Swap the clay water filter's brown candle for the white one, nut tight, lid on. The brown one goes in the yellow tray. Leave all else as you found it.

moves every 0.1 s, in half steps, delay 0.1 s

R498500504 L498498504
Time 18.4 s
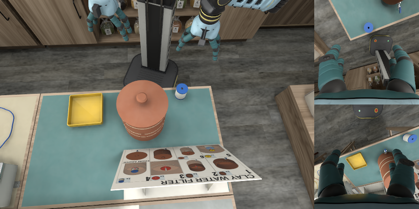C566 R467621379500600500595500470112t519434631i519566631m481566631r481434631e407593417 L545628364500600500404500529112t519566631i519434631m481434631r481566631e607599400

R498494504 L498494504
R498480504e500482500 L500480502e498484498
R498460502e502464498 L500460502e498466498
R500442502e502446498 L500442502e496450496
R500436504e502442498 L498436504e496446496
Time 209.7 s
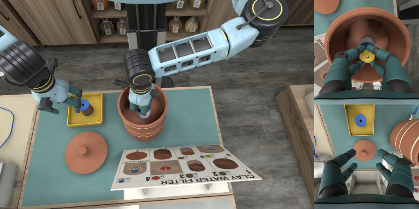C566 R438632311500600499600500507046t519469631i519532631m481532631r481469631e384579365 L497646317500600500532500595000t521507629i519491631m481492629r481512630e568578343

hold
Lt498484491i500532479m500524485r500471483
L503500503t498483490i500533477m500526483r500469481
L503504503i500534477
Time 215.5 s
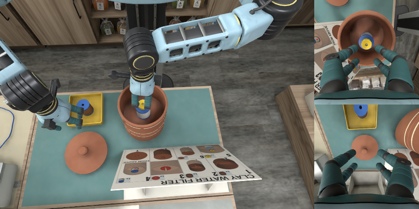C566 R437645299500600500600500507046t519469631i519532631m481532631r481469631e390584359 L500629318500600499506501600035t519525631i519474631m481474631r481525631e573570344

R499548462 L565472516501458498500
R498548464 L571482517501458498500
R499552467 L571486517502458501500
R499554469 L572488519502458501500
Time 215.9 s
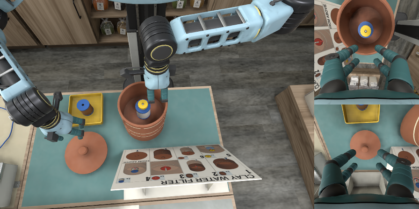C566 R436653293500600500600500507046t519469631i519532631m481532631r481469631e394587356 L510625320500600499483501599035t519525631i519474631m481474631r481525631e582568346

R501556474 L571488518502458501500
R500556476499502502500 L572488519501458498500
R498558479 L571488518501458498500
R498560484 L571488518501458498500
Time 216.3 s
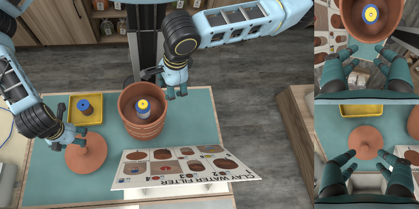C566 R436662288500600501600500506046t519469631i519532631m481532631r481469631e399591353 L521624323500600500461500592035t519525631i519474631m481474631r481525631e593568351

R498560486497500501500 L570488516500458500500
R498560490 L570488516500458500500
R501560494 L570488516500458500500
R502554496 L571488518501458498500
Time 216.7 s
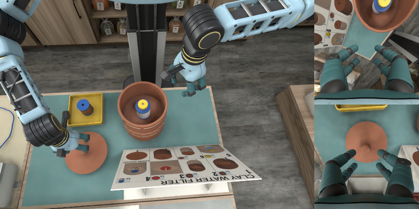C566 R436672286500600500600500506046t519469631i519532631m481532631r481469631e403595351 L532622325500600499441500581035t519525631i519474631m481474631r481525631e602567358

R500548500e522512490 L571488518501458498500
R502538501e518510493 L571488518501458498500
R499528502 L571490518500458500500
R501516503 L571490518500458500500
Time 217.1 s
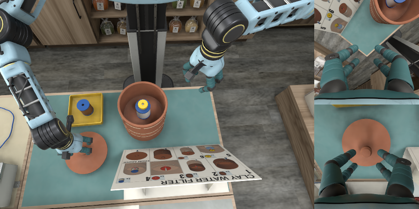C566 R436679285499600500600501506046t519469631i519532631m481532631r481469631e406597351 L543620328500600499424500565035t519525631i519474631m481474631r481525631e610567366

L571488518500458500500
L571488518501458498500
L571488518501458498500
L571488518501458498500
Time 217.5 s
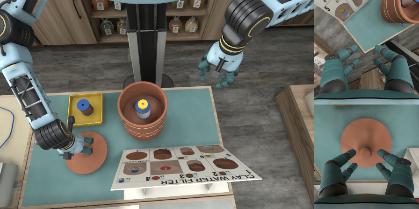C566 R436680286499600500600501506046t519469631i519532631m481532631r481469631e406597351 L554618330500600499411500546035t519525631i519474631m481474631r481525631e617567375

L570488520500458500500
L570488520500458500500
L570490520500458500500
L570488520500458500500
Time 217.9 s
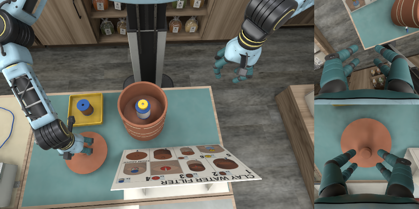C566 R436680286499600500600501506046t519469631i519532631m481532631r481469631e406597351 L566617333500600499403500524035t519525631i519474631m481474631r481525631e622567385

L569488518503458499500
L561490516501462498500
L553490513501466498500
L542492510500474500500
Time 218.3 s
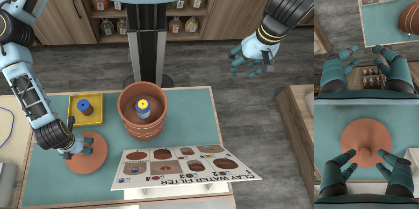C566 R436680286499600499600501506046t519469631i519532631m481532631r481469631e406597351 L576615335500600500400500503035t519525631i519474631m481474631r481525631e625567394

L531494509500480500500
L519496506
hold
hold
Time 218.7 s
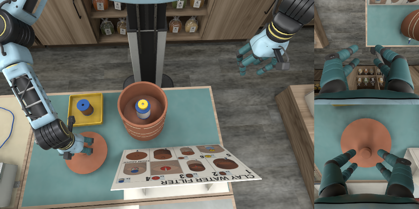C566 R436680286499600499600501506046t519469631i519532631m481532631r481469631e406597351 L580614336500600500400500494035t519525631i519474631m481474631r481525631e626568398

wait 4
R497500503 L497498503
R495500502
hold
hold
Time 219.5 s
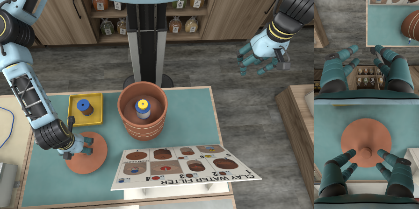C566 R436680285499600499600501506046t519469631i519532631m481532631r481469631e406597351 L580614336500600500400500494035t519525631i519474631m481474631r481525631e626568397

hold
hold
R499504502i500499500m500499500r500501500
R499508502i500500501
R499516502t500506499i500492499m500492499r500508499
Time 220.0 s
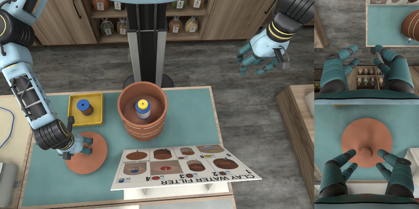C566 R435681285499600499600501506046t519469631i519531631m481531631r481469631e406597351 L580614336500600500400500494035t519525631i519474631m481474631r481525631e626568397

R499520502t500503500i500496500m500496500r500503500
R499524502t500507499i500489498m500489498r500510498
R499524502t500499500i500500501m500500501r500499500
R499526502t500504499i500494499m500494499r500507499
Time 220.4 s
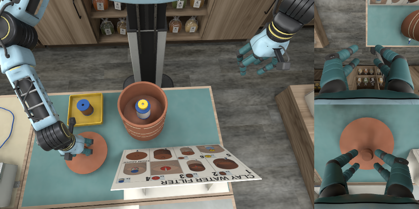C566 R435684285499600500600501506033t519475630i519524630m481523630r481476630e408599350 L580614336500600500400500494035t519525631i519474631m481474631r481525631e626568397

R497524501500500500500t500500501i500500501m500501501r500499501
R497522501i500501501m500502501r500499501
R499518502i500503501m500503501r500497501
R499512502i500502500m500502500
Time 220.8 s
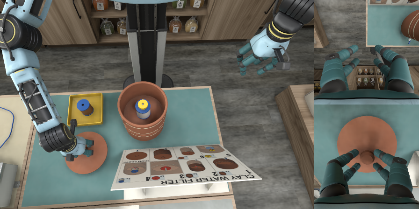C566 R435688285500600500600500506033t519475631i519524631m481525631r481476631e410601350 L580614336500600500400500494035t519525631i519474631m481474631r481525631e626568397

R499506502
hold
Rt500506500i500495500m500495500r500505500
hold
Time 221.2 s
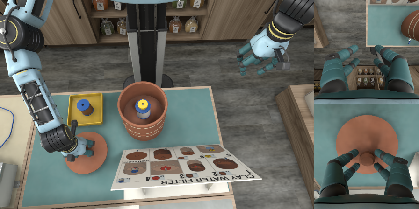C566 R435689285499600500600501506032t519476631i519524631m481525631r481476631e411601350 L580614336500600500400500494035t519525631i519474631m481474631r481525631e626568397

Rt500506500i500495500m500495500r500505500
Rt500506500i500495500m500495500r500505500
Rt500506500i500495500m500495500r500505500
Rt500501500i500498500m500495500r500505500
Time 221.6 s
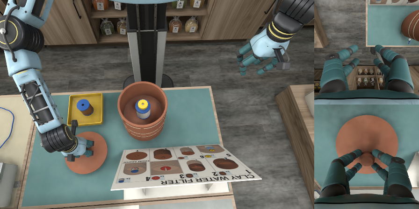C566 R435689285499600500600501506020t519483632i519519631m481518631r481482631e411601350 L580614336500600500400500494035t519525631i519474631m481474631r481525631e626568397

Ri500500499m500495500r500505500
Rm500495500r500505500
Rm500495500r500505500
Rm500500499r500505500
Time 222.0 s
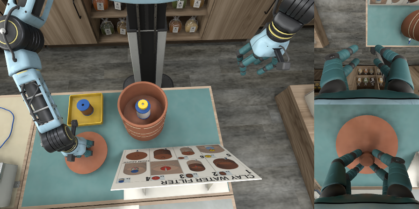C566 R435689285499600500600501506021t519482632i519520631m481514632r481487631e411601350 L580614336500600500400500494035t519525631i519474631m481474631r481525631e626568397

Rt500510496i500488496m500488495r500511495
Rt500518492i500476490m500476488r500522488
Rt500518492i500475489m500476487r500522487
Rt499516493m500478488r500520489
Ri500477490
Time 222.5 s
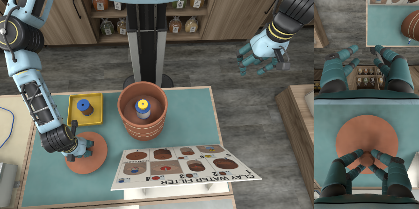C566 R435689285499600500600501506015t519486630i519517630m481511630r481491630e411601350 L580614336500600500400500494035t519525631i519474631m481474631r481525631e626568397

Rm500479489
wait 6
R499494502
hold
hold
R499490502t499516493i500476488m500477488r500521488
R501484503t499519491i500471485m500473484r500526484 L498500504
R501478503t499521489i500468482m500470481r500529481
R499474502t499524488i500465479m500467478r500532478
R498474504
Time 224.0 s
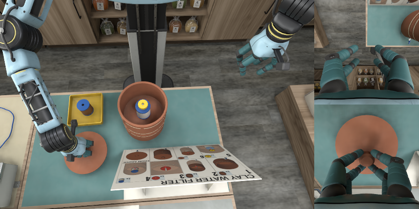C566 R435687285499600500600501506014t520486630i519516630m481510630r481491630e410600350 L579614336500600500400500494035t519525631i519474631m481474631r481525631e626568397

R498470504
R498470504t498522488
R499472502i501465478m501470479r501529479
hold
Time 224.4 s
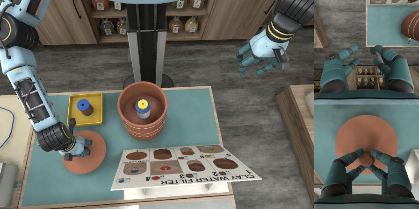C566 R435683285499600500600501506013t521487630i519516630m481508629r481493629e408599351 L579615336500600500400500494035t519525631i519474631m481474631r481525631e626568397

hold
R501492503
Ri501465478m501470479r501528480
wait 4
R501496503
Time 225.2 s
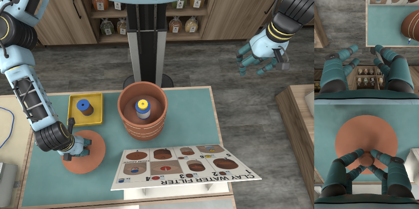C566 R435683285499600500600501506013t521487630i519516630m481508629r481493629e407599351 L579615336500600500400500494035t519525631i519474631m481474631r481525631e626568397

Ri501465477m501470479r501528480
Ri501465477m501470479r501528480
Ri501465477m501470479r501528480
Ri501465477m501470479r501528480
Ri501465477m502470479r502528480
Ri502465477m502470479r502528480
Ri502465477m502470479r502528480
R500488504i502465477m502470479r502528480
R500478504i502465477m502470479r502528480
R501466503t497522488i502465477m502470479r502528480
R499454502i502465477m502470479r502528480
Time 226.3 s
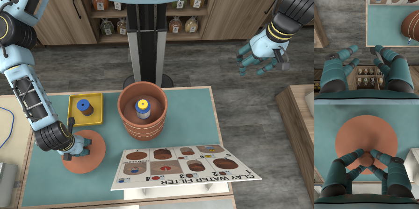C566 R435681285499600500600501506013t521487630i519516630m481508629r481493629e407598351 L579615336500600500400500494035t519525631i519474631m481474631r481525631e626568397

R499442502i502465477m502470479r502528480
R500432504i502465477m502470479r502528480
R499424506i502465477m502470479r502528480
R498422510i502465477m502470479r502528480
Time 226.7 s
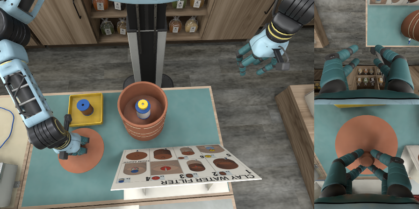C566 R435672285499600499600501506013t520487630i519516630m481508629r481493629e403594351 L579615336500600500400500494035t519525631i519474631m481474631r481525631e626568397

R498422514i502465477m502470479r502528480e474466504
R499422517i502465477m502470479r502528480
R498424523i502465477m502470480r502528481
R499424528i502465477m502470480r502528481
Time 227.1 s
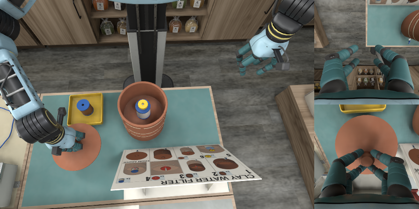C566 R435660287499600499600501506013t520487630i519516630m481508629r481493629e398589353 L579615336500600500400500494035t519525631i519474631m481474631r481525631e626568397

R499428532i502464477m502470480r502528481
R498428534i502464477m503470480r503528481
R498430539i502464477m503470480r503528481
R497432540i503464477m503470480r503528481
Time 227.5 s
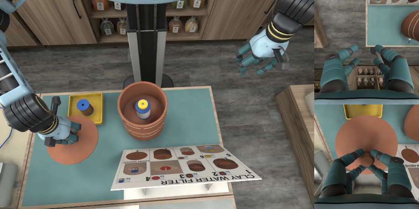C566 R435649292499600499600501506013t520487630i519516630m481508630r481493629e393585356 L579615336500600500400500494035t519525631i519474631m481474631r481525631e626568397

R498432543i503464477m503470480r503528481
R498434543i503464477m503470480r503528481
R498434543i503464477m503470480r503528481
R498434543t497522489i503464477m503470480r503528481
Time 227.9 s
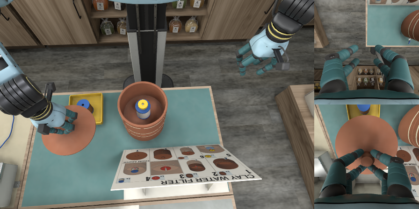C566 R434639298499600499600501506013t520487630i519516630m481508630r481493629e389582360 L579615336500600500400500494035t519525631i519474631m481474631r481525631e626568397

R500434544i503464477m503470480r503528481
R504434545i503464476m503470479r503528481
R511436544i503464476m503470479r503528481
R521438542i503464476m503470479r503528481
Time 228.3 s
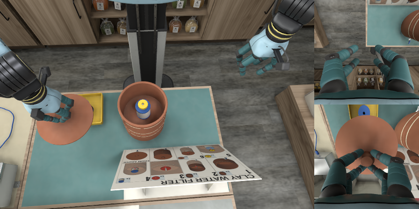C566 R435630305499600499600501506013t520486630i519516630m481508629r481493629e385579363 L579615336500600500400500494035t519525631i519474631m481474631r481525631e626568397

R533446539i503464476m503470479r503528481e499484497 L501498503
R547454536i503464476m503470479r503528481e508488486
R559464531i503464476m503470479r503528481e514490478
R567472526i503464476m503470479r503528481
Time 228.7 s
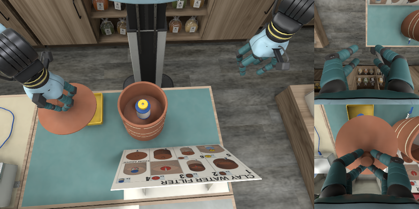C566 R441623310499600499600501506013t520486630i519516630m481508629r481493629e386577362 L579614336500600500400500494035t519525631i519474631m481474631r481525631e626567397

R571480518i503464476m503470479r503528481
R573488513i503464476m503470479r503528481
R574492511i503464476m503470479r504528481
R574494511t496522488i503464476m504470480r504528481
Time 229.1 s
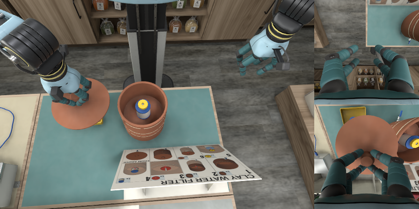C566 R452621312499600500600501506013t520486630i519516630m481508629r481493629e391577356 L579614336500600500400500494035t519525631i519474631m481474631r481525631e626568397

R574496511i503464476m504470480r504528481
R574496511i503464476m504470479r504527481
R574496511i504464476m504470479r504527481
R573496513i504464476m504470479r504527481
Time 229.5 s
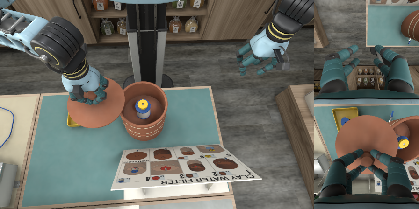C566 R464621314499600500600501506014t520486630i519516630m481508629r481493629e398578350 L579614336500600500400500494035t519525631i519474631m481474631r481525631e626568397

R573496513i504464476m504470480r504527482
R573496513i504464476m504470480r504527482
R574494511i504464476m504470480r504527482e554498467
R572494510t497523488i504464476m504470480r504527482e558498469
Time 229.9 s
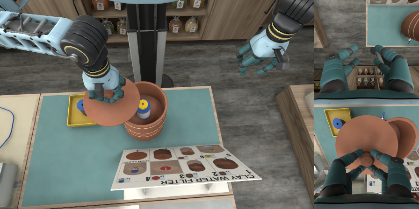C566 R476621315499600500600501506014t520486630i519516630m481508630r481493629e407579344 L580614336500600500400500494035t519525631i519474631m481474631r481525631e626568397

R572496510i504464476m504470480r504527482e557494471
R572496510i504464476m504470480r504527482
R572498510i504464476m504470480r504527482
R570502509i504464476m504470480r504527482
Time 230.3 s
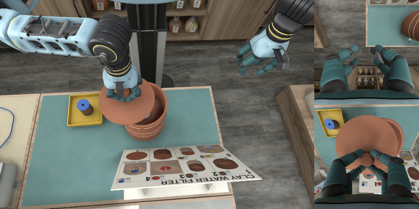C566 R487621316499600500600501506014t520486630i519516630m481508630r481493629e416579340 L580614336500600500400500494035t519525631i519474631m481474631r481525631e626568397

R557514510i504464476m504470480r504527482
R540522509i504464476m504470480r504527482
R521526507i504464476m504470480r504527482
R507524503i504464476m504470480r504527482
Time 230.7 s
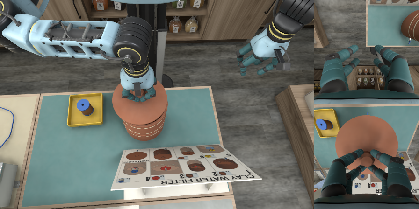C566 R495624317499600500600501506014t520486630i519516630m481508630r481493629e423580338 L580615336500600500400500494035t519525631i519474631m481474631r481525631e626568397

R501516503i504464476m504470480r504527482
Ri504464476m504470480r504527482
Ri504464476m504470480r504527482
Ri504464476m504470480r504527482
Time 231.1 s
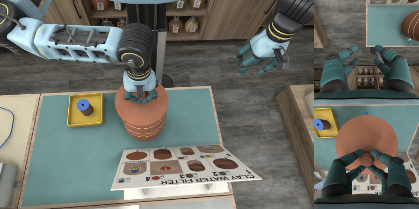C566 R496627317499600500600501506014t520486630i519516630m481508630r481493629e423582338 L580614336500600500400500494035t519525631i519474631m481474631r481525631e626568397

Ri504464476m504470480r504527482
R497494503i504464476m504470480r504527482
Ri504464476m504470480r504527482
Ri504464476m504470480r505527482
R495494502i504464476m504470480r505527482
Ri504464475m504470480r505527482
Ri504464475m505470480r505527482
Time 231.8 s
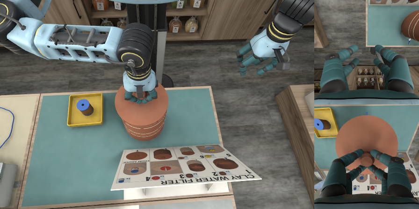C566 R496627317499600500600501506013t520486630i519516630m481508630r481493629e423581338 L580614336500600500400500494035t519525631i519474631m481474631r481525631e626568397

Ri504464475m505471480r505527482
R497496503i504464476m505471480r505527482
Ri504464476m505471480r505527482
Ri504464476m505471480r505527482
Ri504464475m505471480r505527482
R498496504i504464475m505471480r505527482
R499498506i504464476m505471480r505527482
R499502506i504464476m505471480r505527482
R499504506i504464475m505471480r505527482
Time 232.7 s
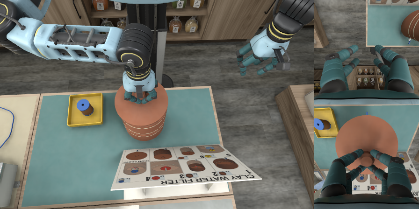C566 R496627317499600500600501506013t520486630i519516630m481508629r481493629e423582338 L580614336500600500400500494035t519525631i519474631m481474631r481525631e626568397

R498504504i505464475m505471480r505527482
R497504503i505464475m505471480r505527482
R497504503i505464476m505471480r505527483
R497504503i505464476m505471480r505527483
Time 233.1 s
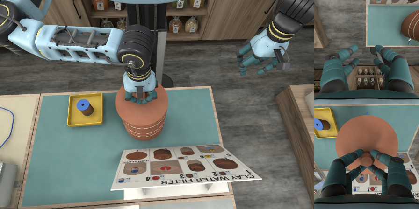C566 R496629317499600500600501506013t520486630i519516630m481508629r481493629e423582338 L580614336500600500400500494035t519525631i519474631m481474631r481525631e626568397

R498502504t496523488i505464475m505471480r505527482
R498502504i505464475m505471480r505527482
R498502504i505464475m505471480r505527482
Ri505464475m505471480r505527482
